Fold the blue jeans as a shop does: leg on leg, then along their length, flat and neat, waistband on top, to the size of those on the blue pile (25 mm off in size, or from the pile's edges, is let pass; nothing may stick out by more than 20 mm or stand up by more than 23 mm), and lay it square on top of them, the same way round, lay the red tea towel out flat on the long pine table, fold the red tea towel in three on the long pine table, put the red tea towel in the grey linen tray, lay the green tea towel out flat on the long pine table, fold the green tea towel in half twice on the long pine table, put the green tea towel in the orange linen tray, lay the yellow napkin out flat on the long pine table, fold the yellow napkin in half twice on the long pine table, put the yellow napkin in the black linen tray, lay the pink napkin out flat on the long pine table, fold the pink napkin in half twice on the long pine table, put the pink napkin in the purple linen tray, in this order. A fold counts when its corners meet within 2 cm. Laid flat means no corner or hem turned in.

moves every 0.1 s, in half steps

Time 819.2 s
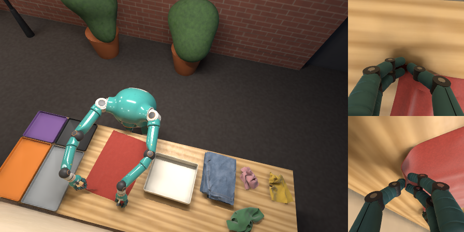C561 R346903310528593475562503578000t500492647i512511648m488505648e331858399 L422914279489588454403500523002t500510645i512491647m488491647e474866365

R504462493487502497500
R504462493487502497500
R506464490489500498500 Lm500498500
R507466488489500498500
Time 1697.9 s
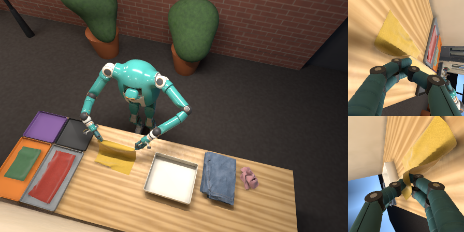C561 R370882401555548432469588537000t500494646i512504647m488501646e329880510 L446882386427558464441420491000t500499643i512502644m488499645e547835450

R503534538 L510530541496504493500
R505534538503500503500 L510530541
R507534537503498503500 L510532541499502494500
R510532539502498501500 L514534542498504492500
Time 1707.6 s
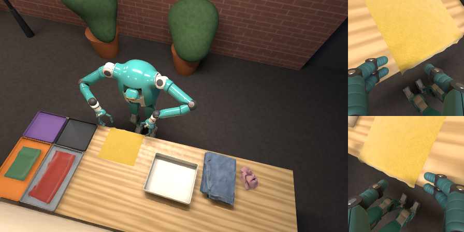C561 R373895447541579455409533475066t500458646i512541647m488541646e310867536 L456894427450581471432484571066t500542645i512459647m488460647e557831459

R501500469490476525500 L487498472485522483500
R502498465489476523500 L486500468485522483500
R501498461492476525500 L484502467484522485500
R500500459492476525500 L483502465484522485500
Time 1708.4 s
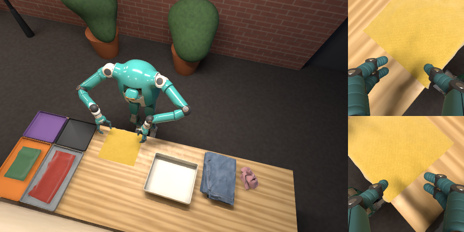C561 R372895429527586456421494439066t500458646i512541647m488541646e313862514 L449895411460585466460517590066t500542645i512459647m488460647e545831448

R499498445490476525500 L476500454484522483500
R497498445490476525500 L478502452485522483500
R497500445490476525500 L477504450485522483500
R498500443490476525500 L475504449484522483500e459492477
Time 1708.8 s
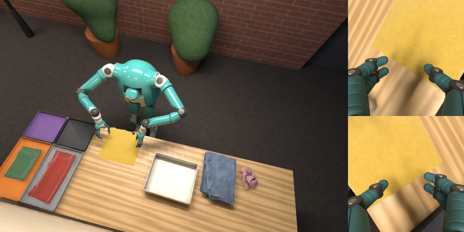C561 R372895416519587454436475427066t500458646i512541647m488541646e316859503 L444895400465586463479531593066t500542645i512459647m488460647e536831442

R496500441490476525500 L476502446484522485500e459492477
R495500439490476525500 L480502443484522485500e460494479
R494512435491478523500 L479514439486520485500
R494514427491480521500 L474516430484520485500
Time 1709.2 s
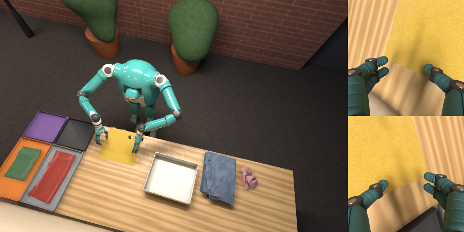C561 R371897402512586450456460420066t500458646i512541647m488541646e321855494 L439897387468585459498543590066t500542645i512459647m488460647e527830437

R494526419491480521500 L469528423486520485500
R494532411491480521500 L465534416486518487500
R491532416492482518500 L466534420487516489500
R490528428494484516500e546500462 L473532431487514491500
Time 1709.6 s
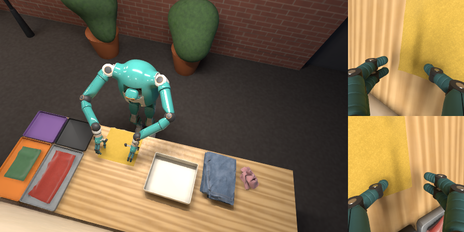C561 R369903384507585447474450417066t500458646i512541647m488541646e330854483 L432904369471584455515550585066t500542645i512459647m488460647e513834433

R491522449495488512500 L482524451492510494500
R496514466496494507500 L490514467495506495500
R496508484497498505500 L496508484
L497502497
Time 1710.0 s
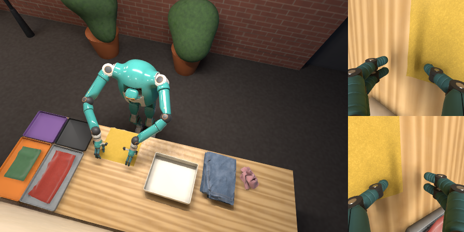C561 R368906378505584445481447417066t500458646i512541647m488541646e336854478 L430907363471584454520552583066t500542645i512459647m488460647e505836432

R500500500 L500500500
hold
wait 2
R500506500 L502504500
R498510500 L502506500
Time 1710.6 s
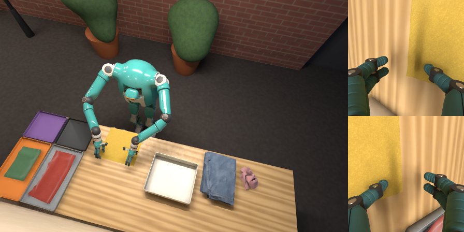C561 R368906378505583445481447418066t500458646i512541647m488541646e336854479 L430907363471584453519553583066t500542645i512459647m488460647e505837432

R499512502 L502508500
R498510500 L501508498
R500510500 L502510500
R502510500 L500508502
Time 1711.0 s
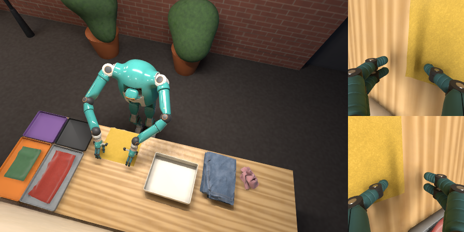C561 R368909378505583445481447418066t500458646i512541647m488541646e337855479 L430909363471584453519553583066t500542645i512459647m488460647e505838432

hold
R500502500 L500502500
hold
hold
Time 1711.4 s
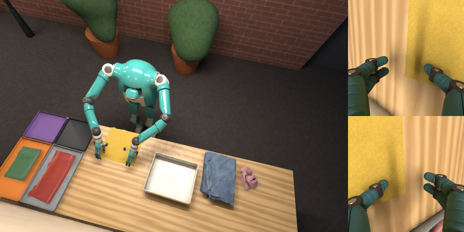C561 R368909378505583445481447418066t500458646i512541647m488541646e337855479 L430910363471584453519553583066t500542645i512459647m488460647e505838432

hold
R500502500 L500502500
hold
R500504500 L498504500
R502504500
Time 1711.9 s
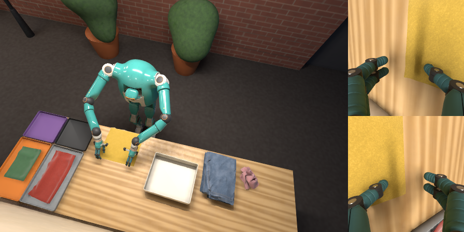C561 R368910378505583445481447418066t500458646i512541647m488541646e337855479 L430910363471584453519553583066t500542645i512459647m488460647e505838432

R502504500 L500504500
R500504500 L500504500
L500504500
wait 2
R500502498
R499502496t500498500 L499502494t500502501
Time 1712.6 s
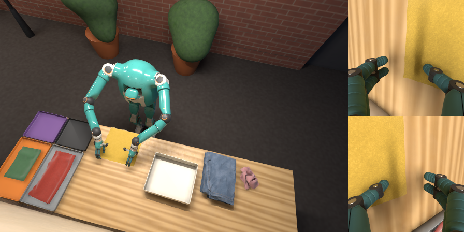C561 R368910378505584445481447417065t500459645i512541647m488541646e337856479 L430910363471584454519552583064t500541645i512459647m488460647e504838432

R498502492 L498502490t500503501
R497502486t500498500 L497502488
R496504484 L499504486
R494502485 L498504484t500502500
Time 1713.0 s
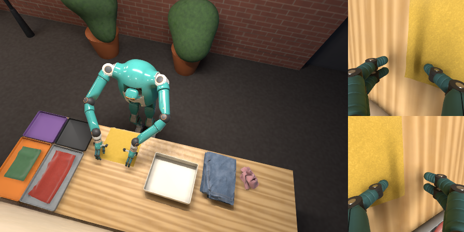C561 R368910376505584446481447417065t500458645i512541647m488541646e339855477 L430910361471584454519552583066t500542646i512459647m488460647e503838432

R494502485 L498504484498500500500
R494502485 L498502484
R495502487t500498501 L499502486
R495502489 L499502488
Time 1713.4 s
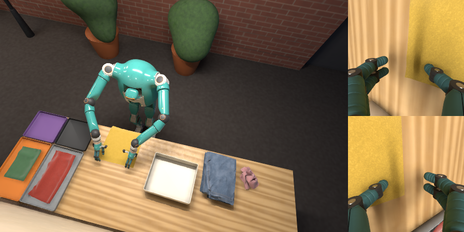C561 R367910373505584446481447417066t500458645i512541647m488541646e340854476 L429910359471584454520552583067t500543646i512459647m488460647e501839432

hold
hold
hold
R498492500t500499500 L501490498498500500500
R498478507498500499500 L507478502
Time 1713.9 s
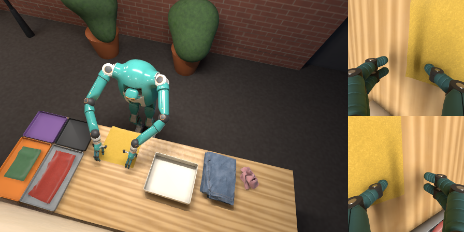C561 R366909373505584446481447417067t500457646i512541647m488541646e340854476 L430909359471584453520553583067t500543646i512459647m488460647e501838432

R500462518t500501500 L509462512t500499500
R505456536 L511456528498500500500
R509456560 L520456555
R512464582500498500500 L528462580500502500500
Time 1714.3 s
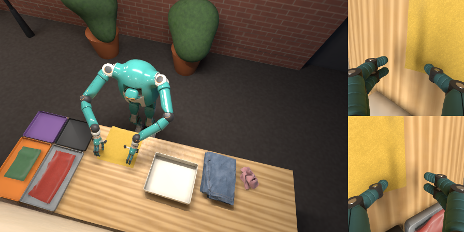C561 R368899383505583444481446418066t500457646i512541647m488541646e332852481 L433899367471583452520554582066t500543646i512459647m488460647e510832432

R514478591498496499500e444510557 L531476591499502502500
R516490591495496495500 L529492594496504507500
R516500591490494494500 L529502592494506510500
R514502589486492493500 L528502588493508512500
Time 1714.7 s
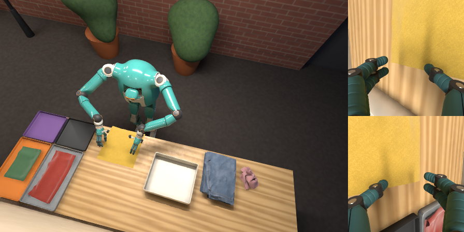C561 R371897403510579440482442421066t500458646i512541647m488541646e320854494 L439897387465579450519559579066t500543646i512459647m488460647e527830437

R513504594486492493500 L528502588491508513500
R513504594486492493500 L526502588491508513500
R514504581488494493500 L522502579493508512500
R512504563490494494500 L519504567494506510500
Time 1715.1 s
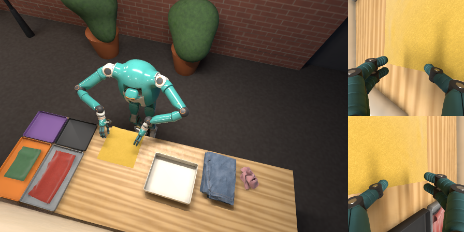C561 R374897421517572432483435426066t500458646i512541647m488541646e311857512 L444897405455572447518565574066t500543646i512459647m488460647e541834445

R509504545493496496500 L516504548496504507500
R506502533495498497500 L512502530497504505500
R504502517498498499500 L506502515499502502500
hold
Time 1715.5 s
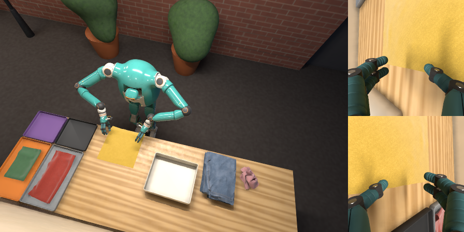C561 R375898427520569430483432428066t500458646i512541647m488541646e309858519 L446897411452569446517568572066t500543646i512459647m488460647e546836449

hold
hold
B499500500
B490499501
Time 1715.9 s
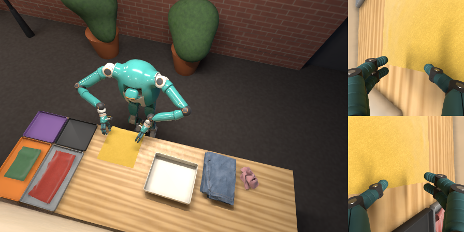C561 R375898427520569431483433428066t500458646i512541647m488541646e309858519 L446897411452569446517567572066t500543646i512459647m488460647e546836449

B475498502
B463497502
B459497502
B467497502
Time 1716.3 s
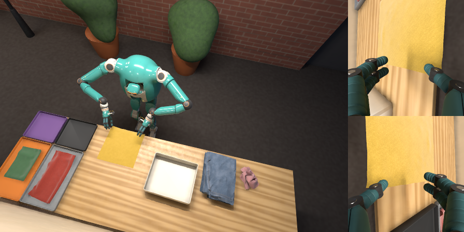C561 R378897443520569430484432428066t500458646i512541647m488541646e311858532 L450897428452569446517568572066t500543646i512459647m488460647e548836463

R499502496 B483499501
hold
hold
hold
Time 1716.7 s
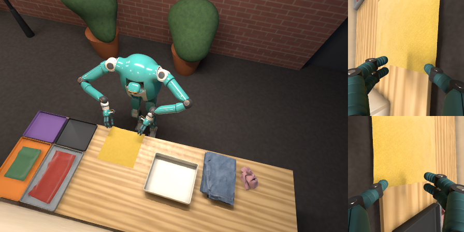C561 R379898444520569431484433428066t500458646i512541647m488541646e312858536 L450898428452570446517567572066t500543646i512459647m488460647e549836468

hold
hold
hold
hold
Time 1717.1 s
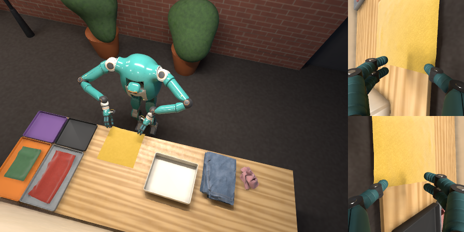C561 R379898444520569431484433428066t500458646i512541647m488541646e312858535 L450897429452569446517567572066t500543646i512459647m488460647e549836468

R501506504 L500506502
R502514508 L501512506
R505522513 L501522512
R508528517 L501528514
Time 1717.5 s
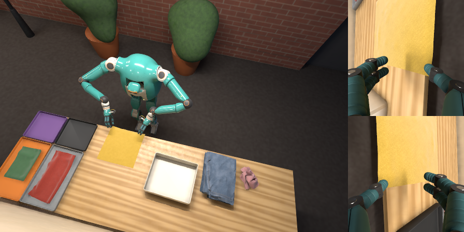C561 R379901446520569431484433428066t500458646i512541647m488541646e312860537 L450901431452570446517567572066t500543646i512459647m488460647e549838468

R510532518502502500500 L504532516
R510532518 L508532515502500500500
R506526515 L505526513
R502516510 L504518507e505520511
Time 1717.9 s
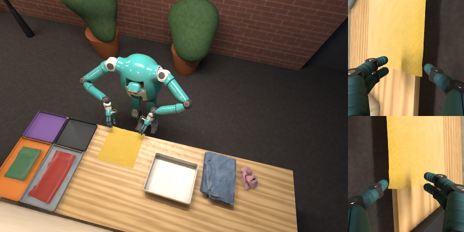C561 R381907450519570431483433428066t500458646i512541647m488541646e314864540 L451907434452570447517567573066t500543646i512459647m488460647e550842470

R501508506 L503510503
R502504501
L500500500
hold
hold
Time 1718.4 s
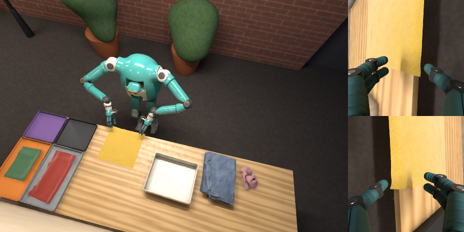C561 R381908450520570431483433428066t500458646i512541647m488541646e314865540 L451908434453570447517567573066t500543646i512459647m488460647e550844471

R500504500 L500504500e501512506
R500510502 L500512500e503524512
R500518502 L500518502e502536518
R502522500 L498520500e503544522
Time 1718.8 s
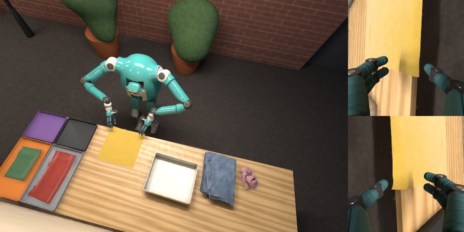C561 R381910450520570431483433427066t500458646i512541647m488541646e315866541 L451910434453570447517567573066t500543646i512459647m488460647e551849473

R502526500 L498526499e500550527
R499528496 L499530494e498550525
R497528488 L495528489e494538518
R498530484 L493528481e489528507
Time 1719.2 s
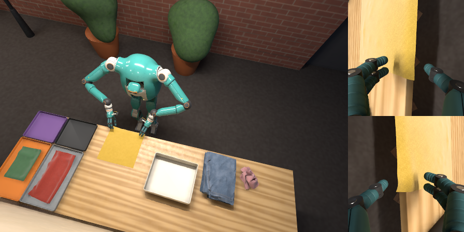C561 R381916449520570431483433427066t500458646i512541647m488541646e316869541 L451916433453570447517566573066t500543646i512459647m488460647e550859478

R496516474 L493516471
R495508470 L495510470
R496496474 L496498474
R496492484 L497494486
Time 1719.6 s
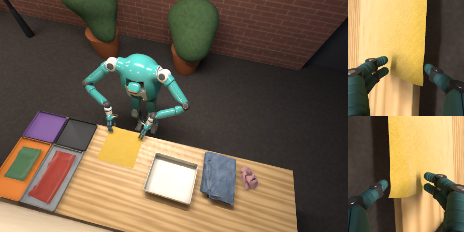C561 R381918444520570431483433428066t500458646i512541647m488541646e318869538 L450918427453570447517567573066t500543646i512459647m488460647e548860477

R497484495 L499484496
R498476499 L502476500
R500476500 L502478500
R500484500 L502484500
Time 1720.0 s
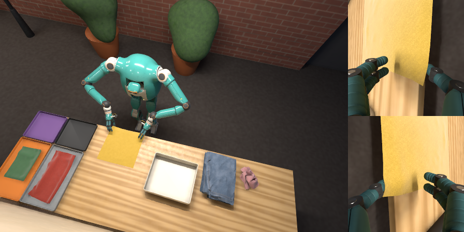C561 R380914443520570431483433428066t500458646i512541647m488541646e317867537 L450914426453570447517567573066t500543646i512459647m488460647e548857476

R498492500 L500490500
hold
hold
hold
R501502504t500508499i500492500m500492500 L501502504t500492500i500508500m500508500
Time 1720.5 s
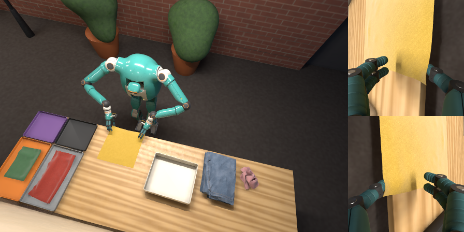C561 R380913443520570431483433428066t500458646i512541647m488541646e316866536 L450913426453570447517567573066t500543646i512459647m488460647e548857475

R502504508t500512499i500488500m500488500 L500504510t500488500i500512500m500512500
R502504510t500512500i500488500m500488500 L501504512t500488500i500512500m500512500
R502502510t500512500i500488500m500488500 L501502512t500488500i500512500m500513500
R502500510t500502500i500499500m500499500 L501500512t500497499i500502499m500503499
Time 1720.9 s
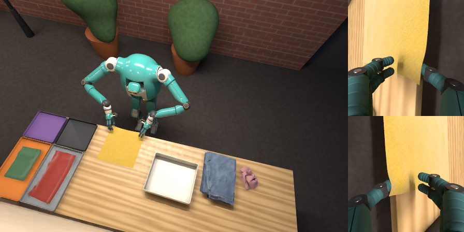C561 R380913445520570431483433428041t500471645i512528647m488529647e316867538 L450913428452570447517567573041t500530646i512472647m488472647e549857476

R502498508t500507498i500494499m500494499 L502500510t500488497i500509498m500510498
R499496502t500503500i500497500m500497500 L501496504t500495500i500505500m500504500
R497492497t500504500i500495500m500495500 L500494498t500491498i500507499m500508499
R498492492t500501501i500499500m500499500 L498494490t500500501i500500501m500501501
